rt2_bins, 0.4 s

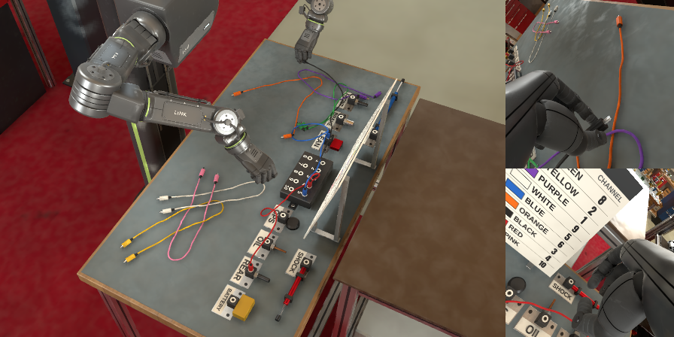R 491 -313 259, 0 0 -100, 100 0 0, 5, tips 15 26 91, 15 52 92, 5 37 62, -8 34 56, -18 32 50. L 316 353 75, 2 0 -100, 17 99 1, 2, tips 13 -29 105, 13 -50 106, 6 -37 56, -8 -35 50, -18 -34 45. Base. Camera 902 -1080 1381, -31 54 -78, 89 46 -3

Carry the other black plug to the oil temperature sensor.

0 128 128 128 128 128 128 239 128 128 128 128 128 128 128 128 128 128 128 128 128 128 128 140 104 191 126 115 135 255 128 128 128 128 128 128 128 128 128 128 128 128 128 128 128 128 128 128
